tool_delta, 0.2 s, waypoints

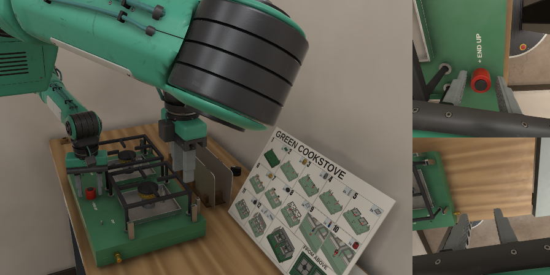R -36 395 686, 0 100 0, 48 0 -88, 40. L -322 632 964, -1 100 -1, -97 -1 -23, 44. Base. Camera 717, 1 42 91, 100 -3 0

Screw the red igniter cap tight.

R500500500 L499500500500500501497 B500500500
